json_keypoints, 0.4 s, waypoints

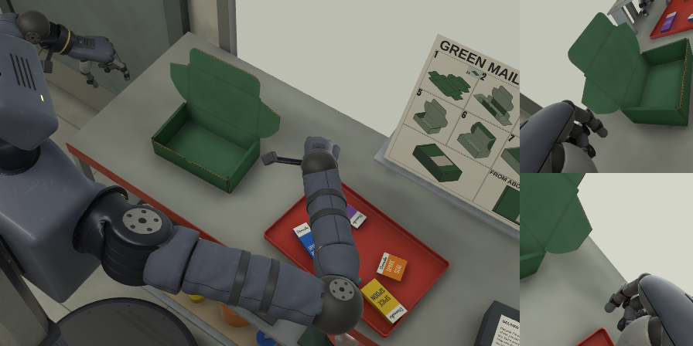R 536 -274 124, 7 8 -99, 90 43 10, 36, tips 15 12 124, 15 82 125, 6 44 74, -10 40 66, -22 39 59. L 445 243 170, 12 -12 -99, -69 70 -17, 41, tips 15 -9 125, 15 -85 125, 6 -44 74, -10 -40 66, -21 -39 59. Base. Camera -230 -676 1370, 46 32 -83, 58 -81 1
{"right": {"points": [527.8, -283.8, 243.8, 510.6, -285.9, 121.7, 561.3, -261.7, 127.2], "thumb": [14.7, 11.6, 124.1], "index": [15.0, 82.1, 125.4], "middle": [6.1, 43.9, 74.1], "ring": [-9.6, 40.2, 65.8], "little": [-21.7, 38.8, 59.3]}, "left": {"points": [431.4, 256.9, 288.2, 424.2, 263.9, 164.8, 466.5, 221.2, 175.0], "thumb": [14.8, -8.6, 124.8], "index": [15.2, -85.5, 125.5], "middle": [6.3, -43.6, 74.3], "ring": [-9.7, -40.0, 66.2], "little": [-21.5, -39.0, 59.5]}, "base": [0.0, 0.0, 0.000]}

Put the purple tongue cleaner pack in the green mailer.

{"right": {"points": [553.6, -358.2, 211.6, 523.6, -356.0, 91.7, 583.4, -358.5, 91.6], "thumb": [14.8, 8.1, 124.1], "index": [14.9, 85.7, 125.4], "middle": [5.8, 43.2, 73.4], "ring": [-9.7, 40.2, 66.0], "little": [-21.5, 38.9, 59.3]}, "left": {"points": [431.3, 256.8, 288.2, 424.1, 263.9, 164.8, 466.5, 221.1, 175.0], "thumb": [15.0, -8.4, 124.8], "index": [15.2, -85.7, 125.5], "middle": [6.2, -43.5, 74.4], "ring": [-10.2, -40.0, 66.1], "little": [-21.1, -39.3, 59.8]}}
